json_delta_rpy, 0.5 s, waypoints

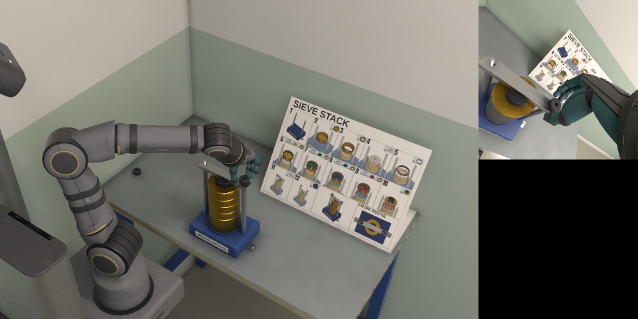R 373 -141 245, -1 0 -100, 99 -14 -1, 36, tips 13 15 105, 18 63 105, 3 64 106. Base. Camera -506 -713 1207, 63 42 -65, 56 -83 1

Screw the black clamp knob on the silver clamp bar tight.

{"arm": {"position": {"x": -0.2, "y": -2.7, "z": -1.9}, "rotation": {"roll": -0.1, "pitch": -0.4, "yaw": 80.2}, "grip": 0.35, "thumb": {"thumb_x": 0.0, "thumb_y": 6.0, "thumb_z": 0.0}, "index": {"index_x": 0.1, "index_y": -5.6, "index_z": 0.0}, "middle": {"middle_x": 0.8, "middle_y": -6.2, "middle_z": -0.8}}, "base": {"forward": 0.0, "left": -0.1, "turn_left": 0.0}}
